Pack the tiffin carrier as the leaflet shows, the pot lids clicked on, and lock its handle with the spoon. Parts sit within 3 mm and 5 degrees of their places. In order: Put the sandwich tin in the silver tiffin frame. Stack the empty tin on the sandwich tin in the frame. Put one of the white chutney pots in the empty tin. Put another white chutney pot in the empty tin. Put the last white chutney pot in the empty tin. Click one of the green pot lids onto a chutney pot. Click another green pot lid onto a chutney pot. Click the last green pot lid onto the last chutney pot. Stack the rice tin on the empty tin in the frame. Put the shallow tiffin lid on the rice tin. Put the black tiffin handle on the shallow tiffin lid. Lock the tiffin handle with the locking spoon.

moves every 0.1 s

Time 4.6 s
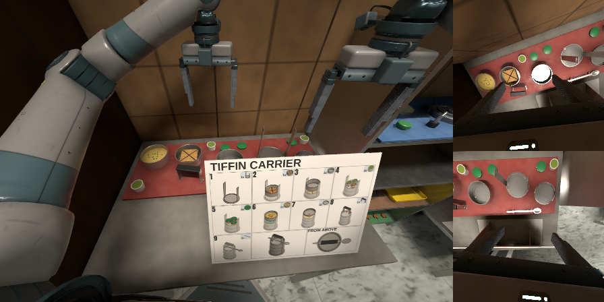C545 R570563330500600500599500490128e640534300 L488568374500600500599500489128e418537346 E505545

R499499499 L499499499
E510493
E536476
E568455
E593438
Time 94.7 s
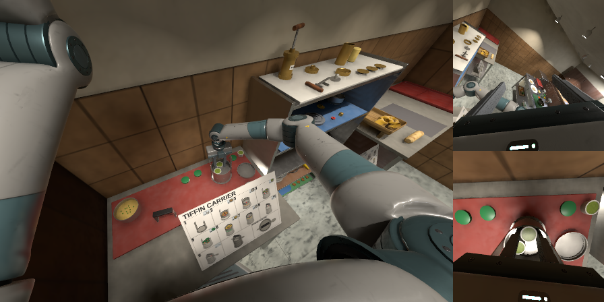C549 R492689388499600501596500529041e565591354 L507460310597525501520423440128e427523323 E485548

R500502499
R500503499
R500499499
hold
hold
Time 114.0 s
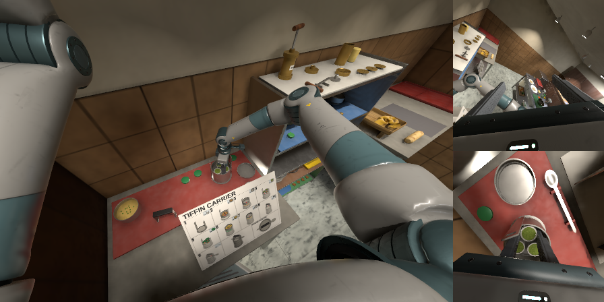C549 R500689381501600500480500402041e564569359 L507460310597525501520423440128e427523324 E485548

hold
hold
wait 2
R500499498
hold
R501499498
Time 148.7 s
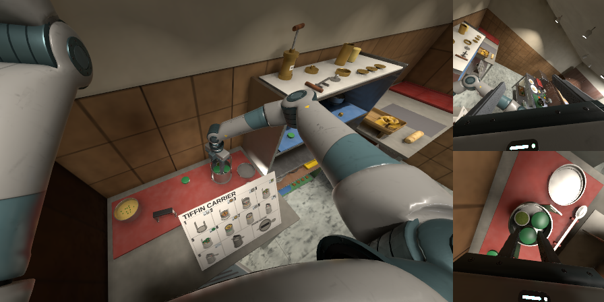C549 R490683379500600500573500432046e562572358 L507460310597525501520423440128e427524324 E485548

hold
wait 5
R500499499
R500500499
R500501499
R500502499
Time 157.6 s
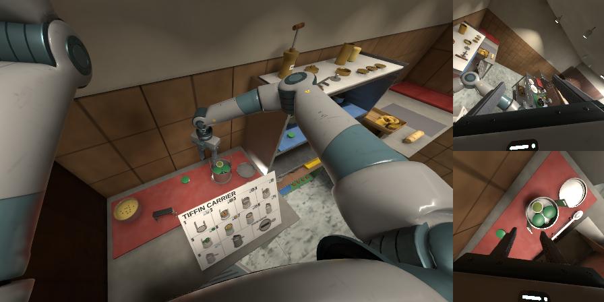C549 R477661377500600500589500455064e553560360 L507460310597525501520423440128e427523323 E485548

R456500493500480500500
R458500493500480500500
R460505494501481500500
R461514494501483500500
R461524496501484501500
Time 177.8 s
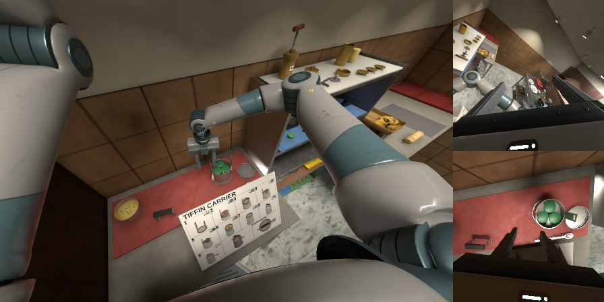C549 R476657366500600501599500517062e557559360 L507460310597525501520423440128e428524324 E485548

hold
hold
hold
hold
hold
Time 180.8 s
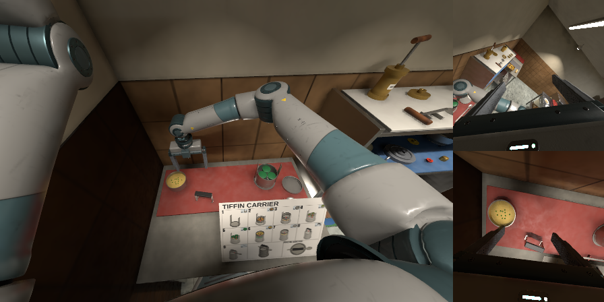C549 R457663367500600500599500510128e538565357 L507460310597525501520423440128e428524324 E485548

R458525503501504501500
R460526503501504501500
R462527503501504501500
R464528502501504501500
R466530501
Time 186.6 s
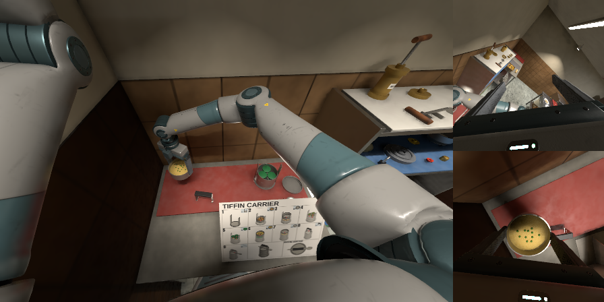C549 R445662367500600502587501451114e526566354 L507460310597525501520423440128e428523323 E485548

R535477495499520500500
R538480495499520500500
R540482495499520500500
R543485494500520500500
R544488494500520499500
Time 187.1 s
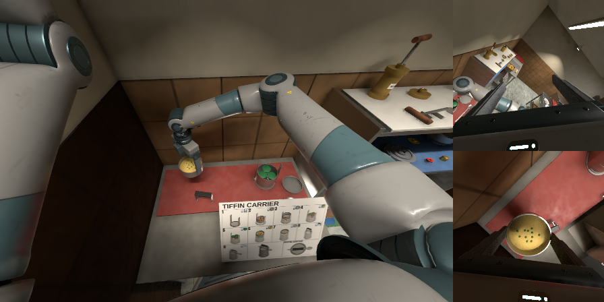C549 R461654365500600501569501428114e542559358 L507460310597525501520423440128e428523323 E485548

R538491494500517499500
R530494495499513499500
R518496497
R508497498500503500500
hold
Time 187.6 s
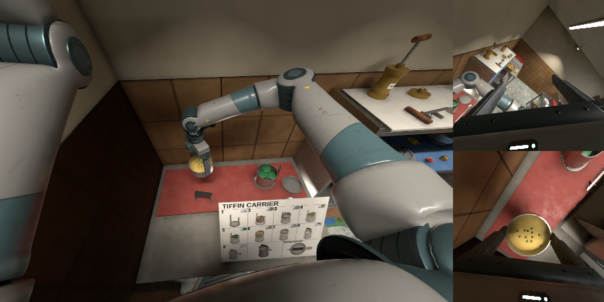C549 R472652364500600501556500417114e552557360 L507460310597525501520423440128e427523323 E485548

hold
hold
hold
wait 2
R499499499
hold
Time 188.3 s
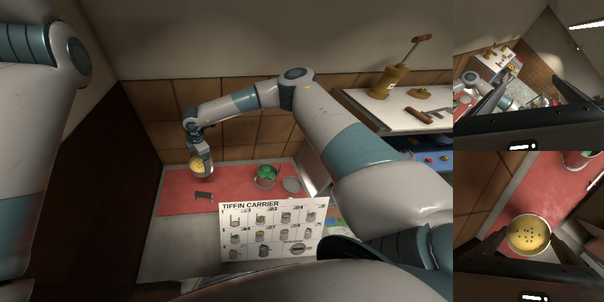C549 R473652364500600501556501417114e553556360 L507460310597525501520423440128e427523323 E485548

hold
hold
hold
B500500496
B500500485
B500500469
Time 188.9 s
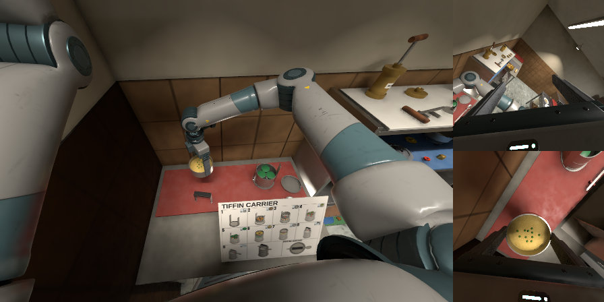C549 R472652364501600501556500417114e553557360 L507460310597525501520423440128e428523324 E485548

B500500454
B500500442
B500500434
B500500431
B500500431
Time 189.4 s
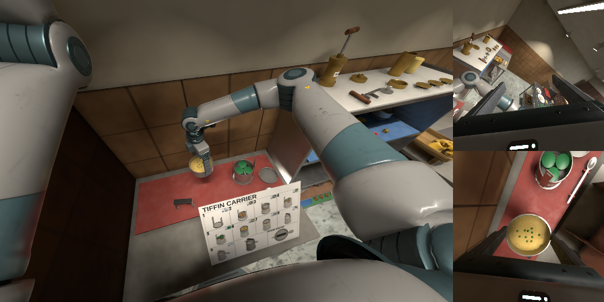C549 R472652364500600501556501417114e552557359 L507460310597525501520423440128e427523323 E485548

B500500436
B500500445
B500500458
B500500473
hold
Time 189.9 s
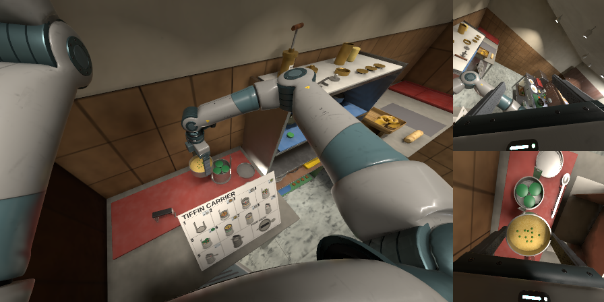C549 R472652364500600501556501417114e552557359 L507460310597525501520423440128e427523323 E485548

hold
hold
hold
hold
hold
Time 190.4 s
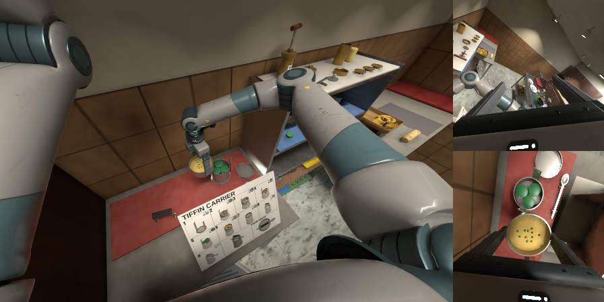C549 R472652364500600501556501417114e553557360 L507460310597525501520423440128e428523324 E485548

R507498504500504500500
R512499510500509500500
R519500518500515500500
R525500523500519500500
R530500526500522500500
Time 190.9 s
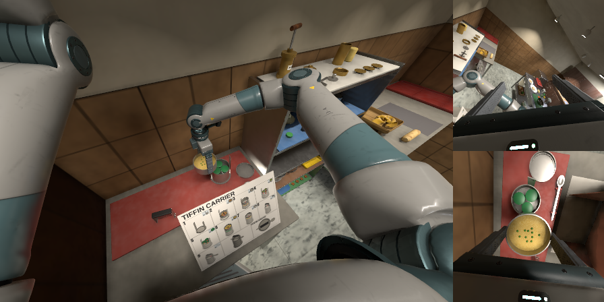C549 R476652368501600501546500411114e558557360 L507460310597525501520423440128e428523324 E485548

R532500526500523500500
R532500526500523500500
R531500525500522500500
R526499521500519500500
R519499516500515500500
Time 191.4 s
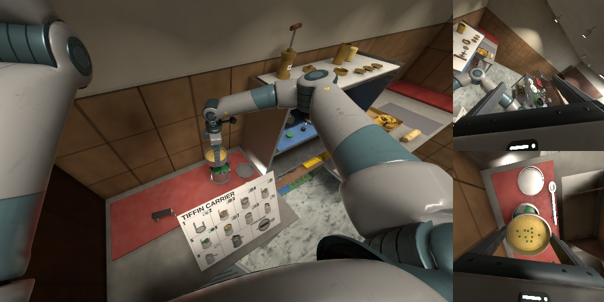C549 R489653379500600500515500401114e568558359 L507460310597525501520423440128e427523323 E485548

R511498509
hold
R501498500
hold
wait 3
R500499499
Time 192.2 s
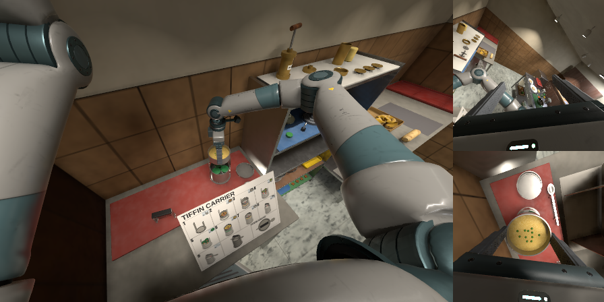C549 R493653382500600500505500400114e571558359 L507460310597525501520423440128e427523323 E485548

R500500499
R499502499
R499503499
R499505498
R500505498
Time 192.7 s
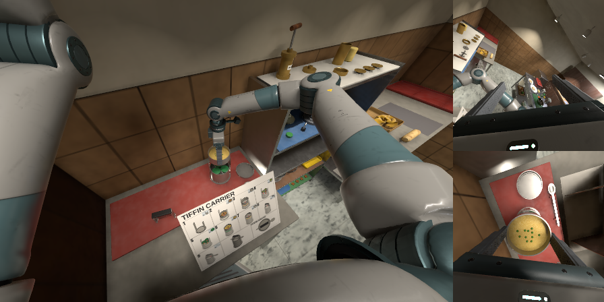C549 R493655382500600500505500400114e570559359 L507460310597525501520423440128e427523323 E485548

R500506498
R500505498501501500500
R499505498
R499505498
R500506498500500500500
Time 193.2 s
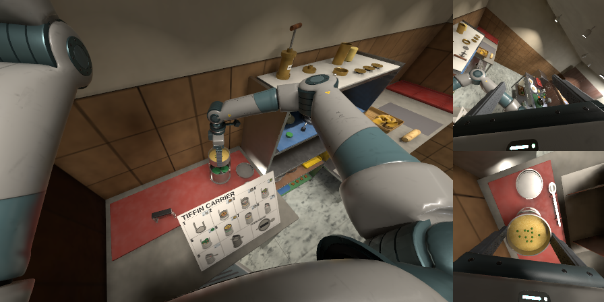C549 R493658382500600501505501400114e570561359 L507460310597525501520423440128e427523323 E485548

R500506499
R500506499
R500506498
R500506498e496504500
R500506498e496504500
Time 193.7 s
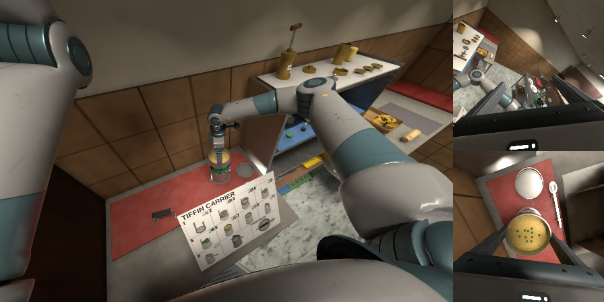C549 R493662382500600500505500400114e569563359 L507460310597525501520423440128e427524323 E485548

R500506499e496504500
R500506499e496505500
R500505499
R499505499
R499505499
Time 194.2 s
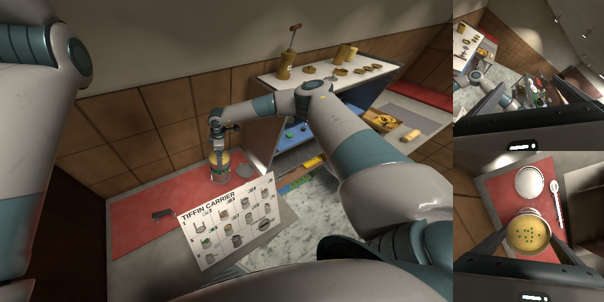C549 R493665382500600500505500400114e568564359 L507460310597525501520423440128e427524323 E485548

R499506499
R500506499
R500506498
R500505498
R500506498
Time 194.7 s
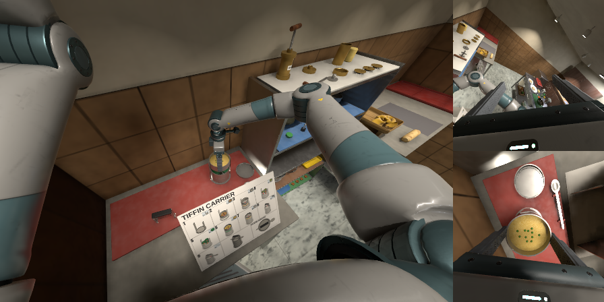C549 R493668382500600500505500400114e568566359 L507460310597525501520423440128e427524323 E485548

R500506498
R500506498
R500504498
R500503499
hold
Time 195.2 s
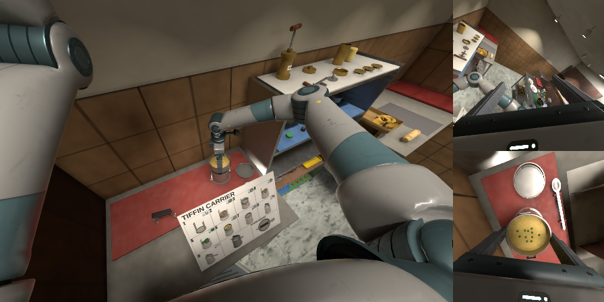C549 R493671382500600500505500400114e568568359 L507460310597525501520423440128e427524323 E485548

hold
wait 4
R499499498
hold
R499500499
R500500499
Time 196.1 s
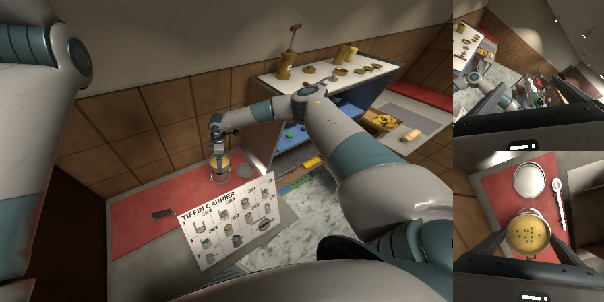C549 R493672382500600500505500400114e567569359 L507460310597525501520423440128e427524323 E485548

R500501499
R500502498
R500502499
R500502499
R500502499
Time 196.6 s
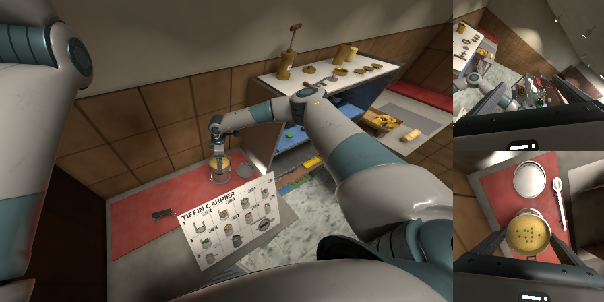C549 R493673382500600500505500400114e567570358 L507460310597525501520423440128e427524323 E485548

R500502498
R500502498
R500501498
R500501498
R500501499
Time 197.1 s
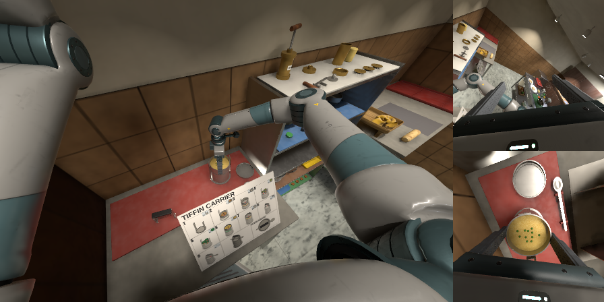C549 R493675382500600500505500400114e567571358 L507460310597525501520423440128e427524323 E485548

R499502499
R499502499
R499502499
R500502499
R500502498
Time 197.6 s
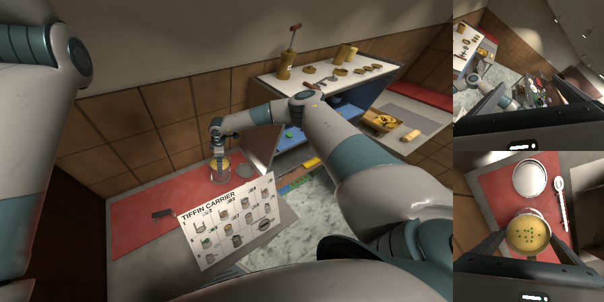C549 R493676382500600500505500400114e566572358 L507460310597525501520423440128e427524323 E485548

R500502498
R500502498
R500503498
R500498499
hold
